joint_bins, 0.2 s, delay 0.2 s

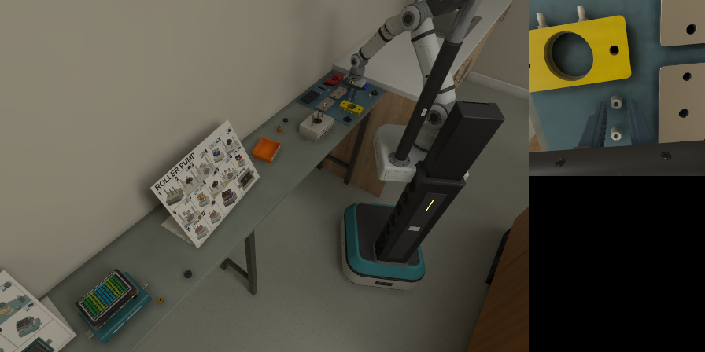R joints -39 38 110 0 32 71, 454 317 904, 0 0 -100, 53 85 0, 23. Torso joints 556. Base. Camera -1086 602 1947, 65 9 -75, 13 -99 0

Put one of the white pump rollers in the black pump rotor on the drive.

128 129 128 128 127 128 53 128 128 128 128
